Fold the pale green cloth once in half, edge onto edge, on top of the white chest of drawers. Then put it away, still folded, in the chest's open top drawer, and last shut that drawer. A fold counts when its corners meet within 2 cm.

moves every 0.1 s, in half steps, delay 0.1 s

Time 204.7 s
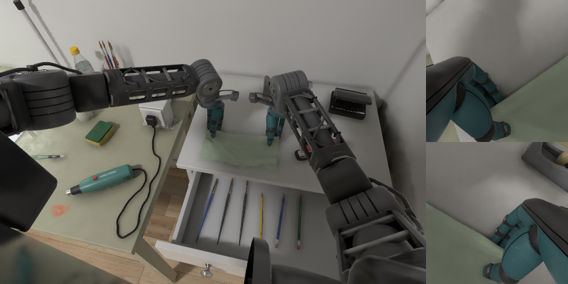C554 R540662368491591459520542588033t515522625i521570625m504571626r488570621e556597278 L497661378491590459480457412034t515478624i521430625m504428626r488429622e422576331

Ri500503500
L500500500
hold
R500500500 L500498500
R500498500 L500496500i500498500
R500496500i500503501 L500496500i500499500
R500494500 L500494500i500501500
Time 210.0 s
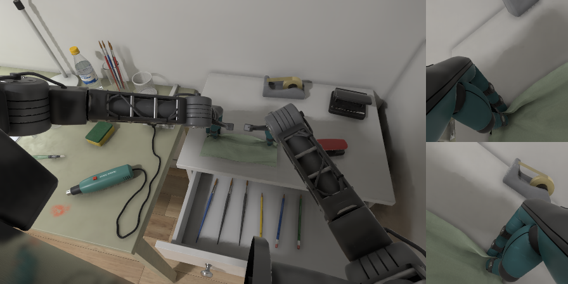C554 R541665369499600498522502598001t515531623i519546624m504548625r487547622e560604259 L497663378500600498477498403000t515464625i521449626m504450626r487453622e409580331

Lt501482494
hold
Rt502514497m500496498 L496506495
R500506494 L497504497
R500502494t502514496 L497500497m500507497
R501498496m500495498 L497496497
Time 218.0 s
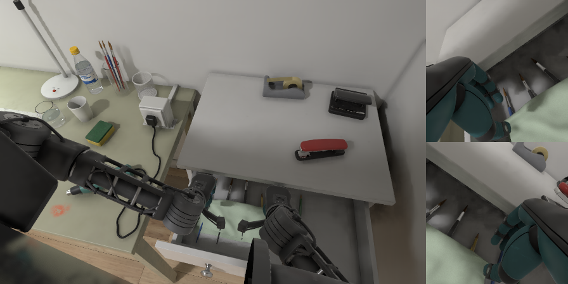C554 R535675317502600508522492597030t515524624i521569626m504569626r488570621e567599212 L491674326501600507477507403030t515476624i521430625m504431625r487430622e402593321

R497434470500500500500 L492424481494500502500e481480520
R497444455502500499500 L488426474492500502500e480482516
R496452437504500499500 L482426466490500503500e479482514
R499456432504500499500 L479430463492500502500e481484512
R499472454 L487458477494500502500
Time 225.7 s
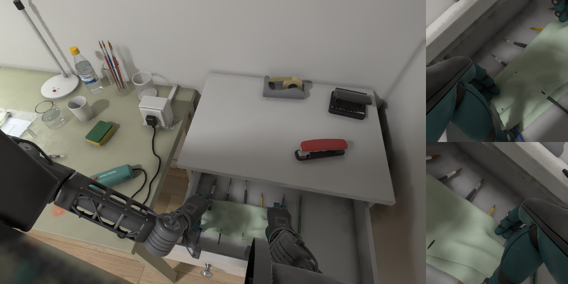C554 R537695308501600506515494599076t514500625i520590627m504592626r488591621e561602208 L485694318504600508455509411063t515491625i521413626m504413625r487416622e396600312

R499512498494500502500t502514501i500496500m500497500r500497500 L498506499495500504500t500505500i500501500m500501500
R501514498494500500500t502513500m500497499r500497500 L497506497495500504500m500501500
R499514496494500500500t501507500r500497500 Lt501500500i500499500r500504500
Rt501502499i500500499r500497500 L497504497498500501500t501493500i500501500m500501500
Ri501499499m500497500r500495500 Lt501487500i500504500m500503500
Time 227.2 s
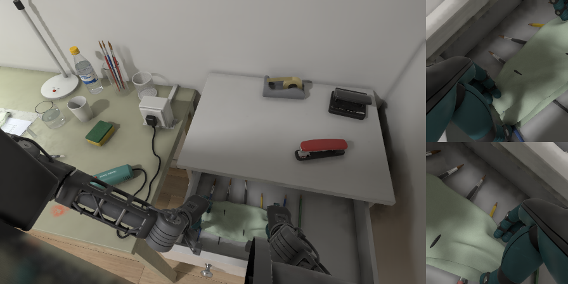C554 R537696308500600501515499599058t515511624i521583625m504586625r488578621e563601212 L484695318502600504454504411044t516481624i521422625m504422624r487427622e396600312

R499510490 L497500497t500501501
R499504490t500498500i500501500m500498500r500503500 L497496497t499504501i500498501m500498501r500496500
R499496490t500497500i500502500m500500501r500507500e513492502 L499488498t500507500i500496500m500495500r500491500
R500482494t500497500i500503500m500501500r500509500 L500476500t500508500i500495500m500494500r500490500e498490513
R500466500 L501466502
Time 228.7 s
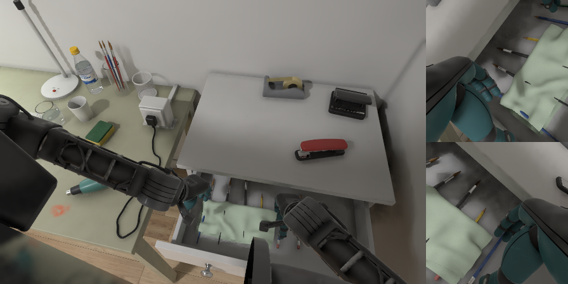C554 R542678307498598481508519598063t515508624i521586625m504586625r488587621e580591218 L482671319487598486439482423059t515490624i521416625m504416625r487416622e390585326

R530488502484494503500 L489464514483516511500
R528492502488496501500 L489468514486514508500e499462525
R515496502 L493482506493508504500
R504500499498500501500 L498496501
hold
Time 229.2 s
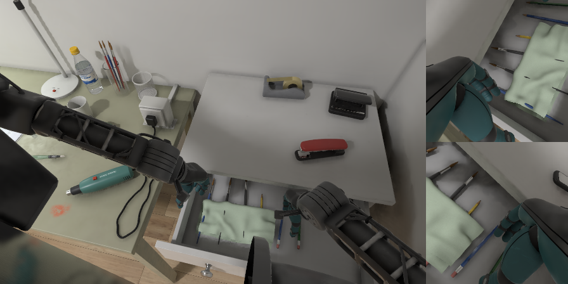C554 R548676307498596471505529596063t515508624i521586625m504586625r488587621e585587223 L479664321478595478433469433059t515490624i521416625m504416625r487416622e390576332

hold
R484508496510500499500t500501500i500499500m500499500r500499500 L503488497506490498500
R470518490520502498500t500502500m500500501r500497500 L508476493513478494500
R464522484522502498500t500506500i500497500m500499500 L509472489514474490500
R466522485524502497500t500502500m500497500r500497500 L511474488514476490500
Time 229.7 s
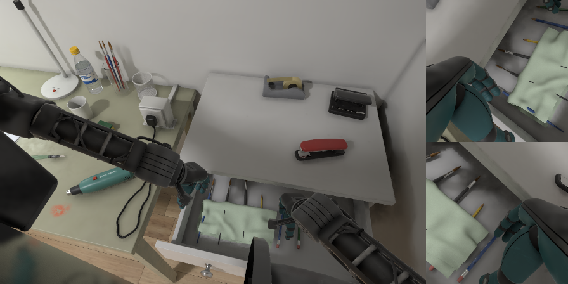C554 R543679305499598482506518598060t515510624i521585625m504586626r488585621e581589218 L481660320485597482441476423059t515490624i521416625m504416625r487416622e389578331

R471522488525502499500t500505500i500497500m500498500 L512472492514476492500
R476522488525502499500t500501500m500497500r500498500 L512472490514476492500
R481522491524502497500t500505500i500497500m500499500 L512472490514476492500e515514494
R483522492524502497500t500500501m500497500r500498500 L510474491514476492500e519514492
R488522493525502499500t500504500i500497500m500499500 L510474491516474491500e520518490
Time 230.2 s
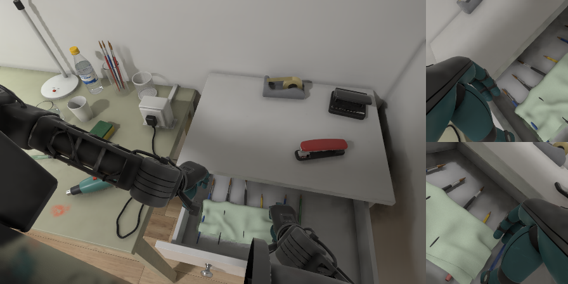C554 R537684304500600503507497600052t515515624i521581625m504583625r488582621e573593208 L484653318495600492457490410059t515490624i521416625m504416625r487416622e391582329

R494524493523502500500t500498500i501500500m500498500 L512474490514476492500
R496524495 L506484492507486496500
R498524499504502499500i500501500
R501522502t500499500
R500522500
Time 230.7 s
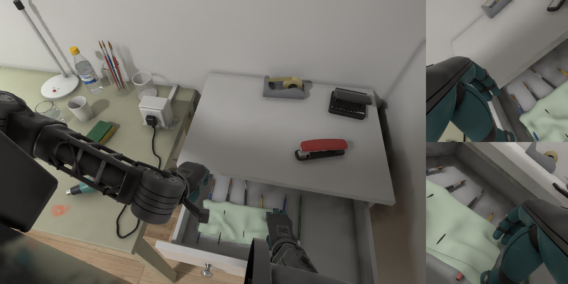C554 R535691303501599516509484598052t515513625i521580625m504580625r488581621e559599200 L486649317500600499469499405059t515490624i521416625m504416625r487416622e394585327

R500520500e496506507
R501516502e496506507
R500514500
R500512500t500501500i500499500r500495500
R500514500496500499500t500506500i500497500m500498500r500494500
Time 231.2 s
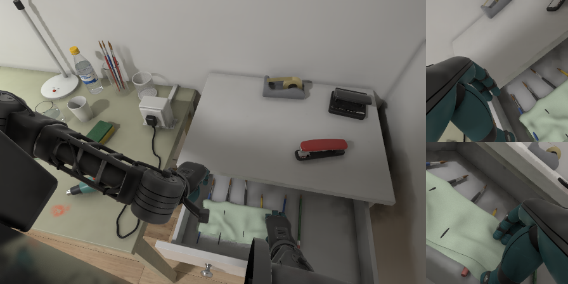C554 R535694303501599515509485598052t515513624i521580625m504580625r488580621e558600202 L486649317500600499469499405059t515490624i521416625m504416625r487416622e394585327

R500514500492500500500t501511499i500494499m500497499
R500514500492500500500t501515498i500492499m500495499r500497500
R501514502492500500500t502515498i500493499m500495499r500497500
R501512502492498500500i500495500m500496500r500496500
R500510500492500500500t501503500i500498500 L501500502
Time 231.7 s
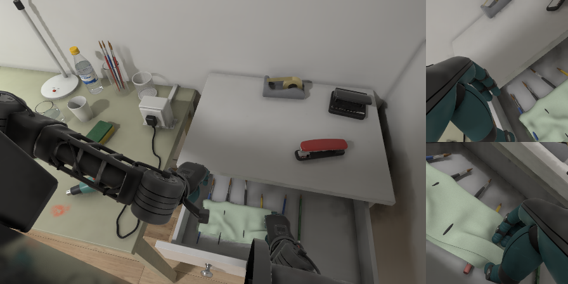C554 R535696303500600507509493599031t515527622i521571624m504575624r488574621e562599206 L486649317500600499469499405059t515490624i521416625m504416625r487416622e394585327

R499508498490500501500t500498501i500501500r500499500
R499508496490500501500t499492502i500504501m500502501r500503500
R500508494492500500500t499489502i500506501m500503501r500505500
Rt500490501i500506501
Rt500491501i500506501m500503501
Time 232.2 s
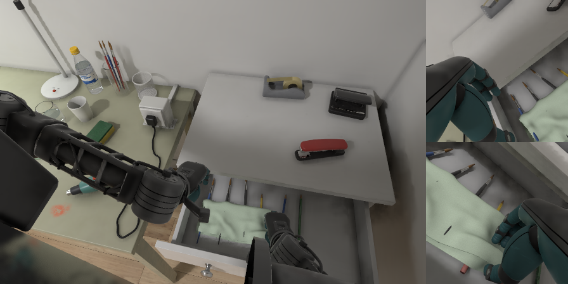C554 R535696303500600500508500600037t515522624i521572625m504575624r488575621e566599210 L486649317500600499469499405059t515490624i521416625m504416625r487416622e394585327

Ri501506501m500503502
Rt500495501i501507501
Rm500503502
Ri501506501
Rt500499500
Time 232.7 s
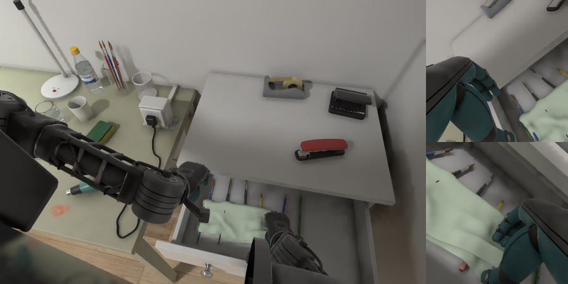C554 R535696303500600500508500600046t515515625i521576625m504575625r488577621e566599210 L486649317500600499469499405059t515490624i521416625m504416625r487416622e394585327

Rm500503501
Rt500501500
Ri500503500m500503501
R498510494
R498504494t500501500m499503502
R499494496r500499500
R501482496t501505500i500497500m500499500r500495500
R501470498t501510498i500493499m500496498
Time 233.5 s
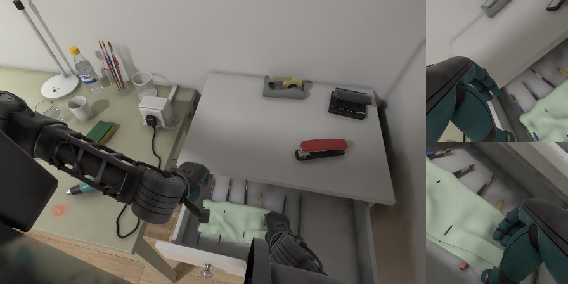C554 R535694303500600499508501600048t515516625i521580626m504579627r488576621e568598209 L486649317500600499469499405059t515490624i521416625m504416625r487416622e394585327

R500460500t500501500i500497500m500498499r500502500
R501458502498500501500e528480504
R505462503492500502500
R512464505486502502500
R516464506484502501500t500499500
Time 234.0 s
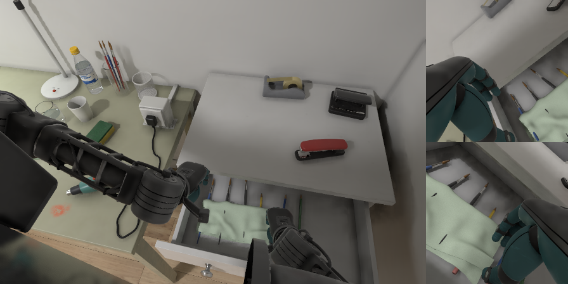C554 R536684303499600495509505599043t515518624i521576626m504576625r488577621e575592211 L486649317500600499469499405059t515490624i521416625m504416625r487416622e394585327

R521466506484502503500
R527468507484502503500
R532468509484502503500
R534468509484502503500
R531472507487502500500
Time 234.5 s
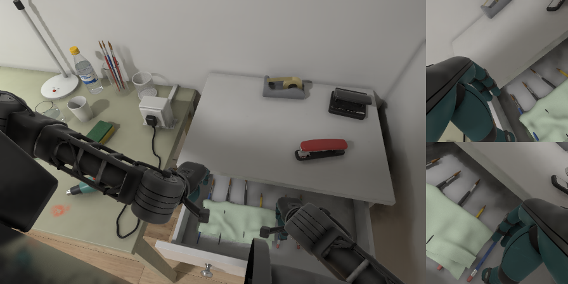C554 R543675304497598481511520597043t515518624i521576626m504576625r488577621e584586218 L486649317500600499469499405059t515490624i521416625m504416625r487416622e394585327

R518484505494500500500
hold
hold
hold
hold
R486516502t500502500i500498500m500499500r500498500
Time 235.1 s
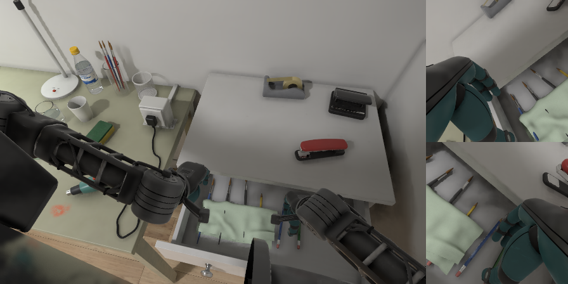C554 R546672305497597476511524596043t515518624i521576626m504576625r488577621e586584219 L486649317500600499469499405059t515490624i521416625m504416625r487416622e394585327

R474530505498502501500t500507499i500496499m500498499r500496500
R469536507t500502500i500498500m500499500
R473534506500502500500t500506499i500496499m500498499r500495500
R476532505500502500500t500502500i500497500m500496500
R478530504t500503500i500496500r500496500
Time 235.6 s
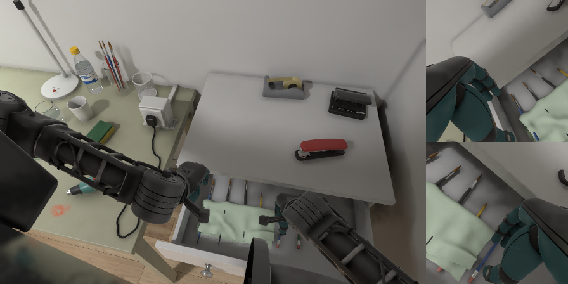C554 R540679306496597476512525596037t515522624i521573625m504575625r488573621e580592220 L486649317500600499469499405059t515490624i521416625m504416625r487416622e394585327

R482528503500502500500t500502501i500497501m500496501
R485528500t500503500i500496500m500496500r500496500
R489526499498502499500t500504500i500496500m500495500
R494526500t500502500i500498500m500499500
R498526499500502500500t500506499i500496499m500499500
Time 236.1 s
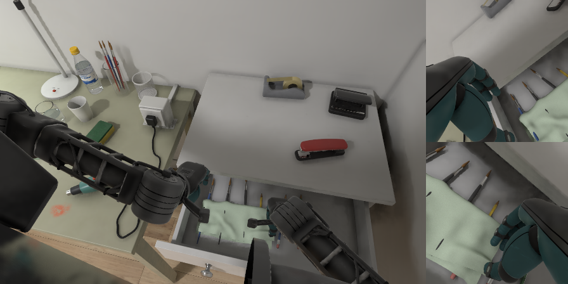C554 R536687306496597475514526596026t515527624i521566625m504568625r488567621e574597222 L486649317500600499469499405059t515490624i521416625m504416625r487416622e394585327

R499526498t500501500i500499500
R499522498t500506498i500496499m500497499
R498516499t500501500i500501500m500499500
R498510494t500498501
R499504490m500500501
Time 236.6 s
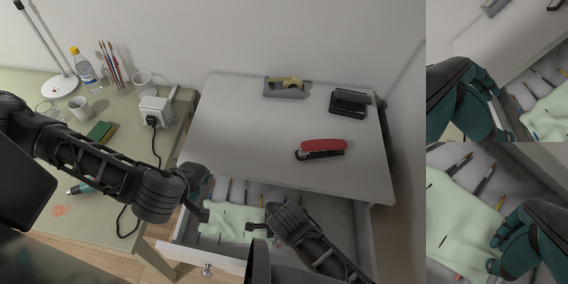C554 R535693306496597475515526595018t515532623i521563625m504566625r488566621e571600222 L486649317500600499469499405059t515490624i521416625m504416625r487416622e394585327

R499500488
R498500486t500499500
R497502484
R497502482
R495500485
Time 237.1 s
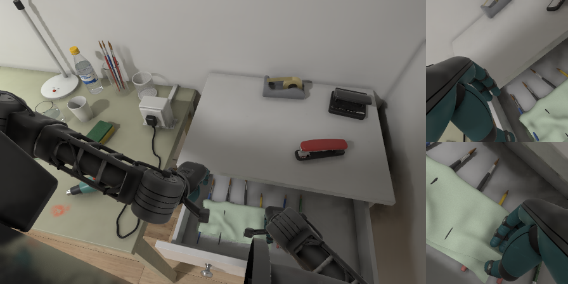C554 R535694302496597475515526596022t515529624i521565625m504566626r488566621e571599220 L486649317500600499469499405059t515490624i521416625m504416625r487416622e394585327

R496502487
R497502488
R497502490
R498502494
R499504498
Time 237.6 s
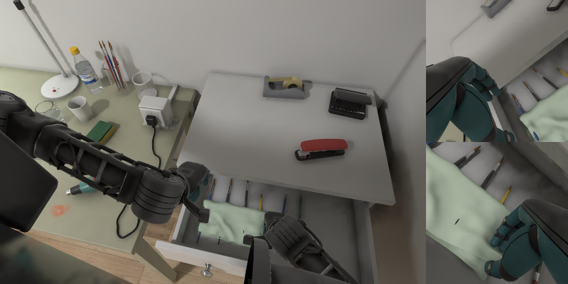C554 R534694299496597475515526596022t515528624i521565625m504566626r488566621e571598218 L486649317500600499469499405059t515490624i521416625m504416625r487416622e394585327

R499506498
R499506498i500501501
hold
hold
hold
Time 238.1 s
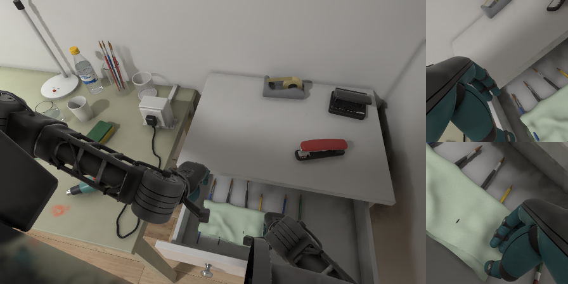C554 R534695299496597475515525596021t515528624i521564625m504564625r488566621e571598217 L486649317500600499469499405059t515490624i521416625m504416625r487416622e394585327

R499506496
Ri500503501m501502500
hold
Ri500504501
Rm500502501
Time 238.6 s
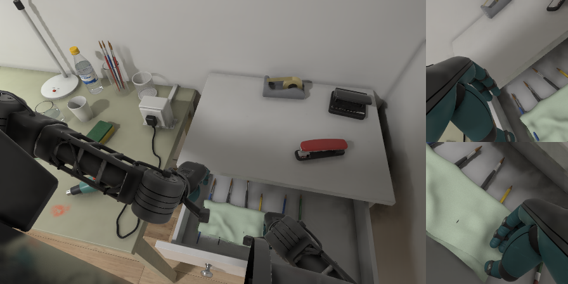C554 R534695299496597475515525596021t515528624i521564625m505565625r488566621e571598217 L486649317500600499469499405059t515490624i521416625m504416625r487416622e394585327

hold
R501494496i500505501
R501482496
R499474498i500502500m499500500
R500474500i500498499m500499500
R501478502e514490504
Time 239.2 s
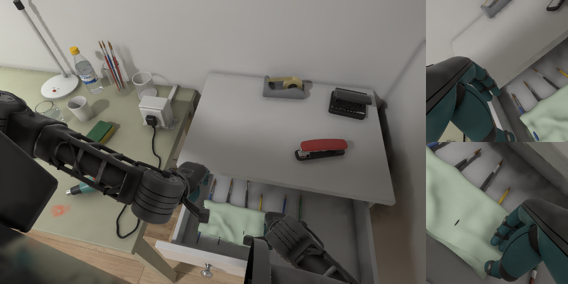C554 R534691298496597475515526596024t515528624i521568626m504567626r488566621e572597216 L486649317500600499469499405059t515490624i521416625m504416625r487416622e394585327

R501484502t500498500i500499500m500501500r500501500
R507490502499500504500m500501500
R513496500501502510500t500497500i500502500m500502500r500503500
R524496503501502512500
R532498503500502515500t500497500i500503500m500503500r500503500
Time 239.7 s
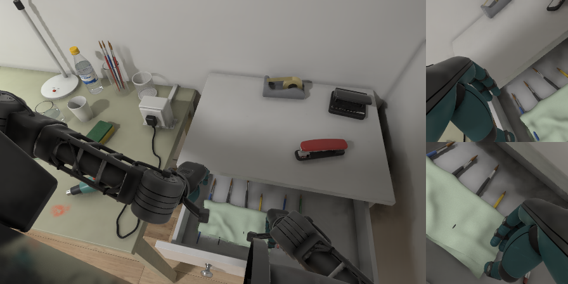C554 R535687299492597475515526595026t515526624i521567626m504567626r488567621e576594217 L486649317500600499469499405059t515490624i521416625m504416625r487416622e394585327

R543498506500502515500
R552498506502502514500t500497500i500503500m500503500r500503500
R558498506502502514500
R560500507500504513500
R542500508500502508500
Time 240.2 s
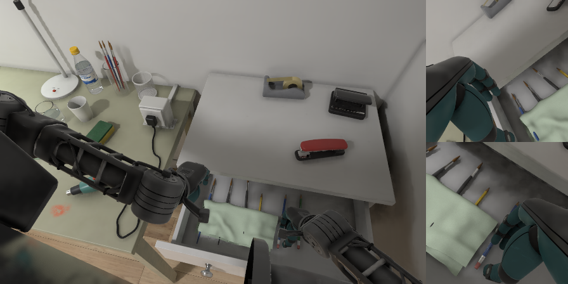C554 R547687300479595476513527595033t515523624i521571625m504571626r488572622e584586218 L486649317500600499469499405059t515490624i521416625m504416625r487416622e394585327

R516500504
hold
hold
R482462501506504492500t500501500m500499500r500499500 L501498496497512503500
R463426502514508485500i500499500 L499496490493526506500
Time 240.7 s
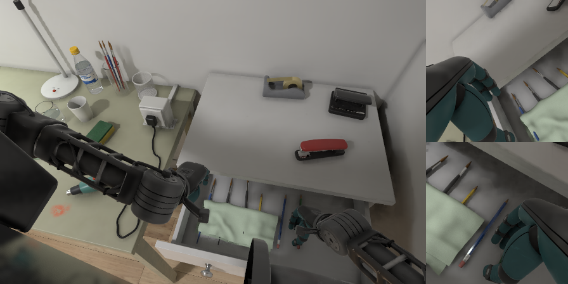C554 R552687301476594476513527595034t515522624i521571625m504571626r488572622e587583220 L486649317500600499469499405059t515490624i521416625m504416625r487416622e394585327

R456418500518508482500 L496496487490530507500
R456424500518508482500t500501500m500499500r500499500 L499496488490530507500
R457434502518508482500i500499500 L499496490490530507500e495472518
R456446500517508480500t500501500r500499500 L499496488490532507500
R456460498517508480500i500499500 L499496488490532507500
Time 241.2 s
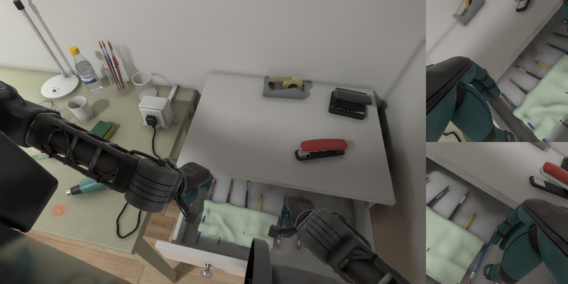C554 R540666302491599494523508597031t515524624i521570625m504570626r488571621e581585207 L485648314491599491443488418059t515490624i521416625m504416625r487416622e392578332

R455474495518508482500e452534470 L499496488490530509500
R450486487521506486500 L499496488490530509500
R445494477526506490500 L499496488490530507500
R440498459529506492500 L499498488490530507500
R441500449530506489500 L499498488490528507500
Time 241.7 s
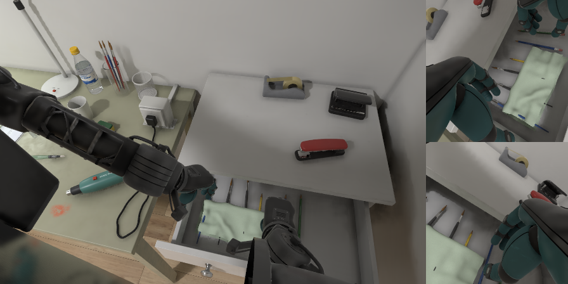C554 R527660299504599515529485594031t515524624i521569625m504570626r488570621e565591194 L485647310480597486424476440059t515490624i521416625m504416625r487416622e392573335

R450502442530504489500e440486436 L500498494493516504500
R459502437530504489500e459476447 L499498498
R471506429530502489500
R478508425528500490500
R481512422528500490500
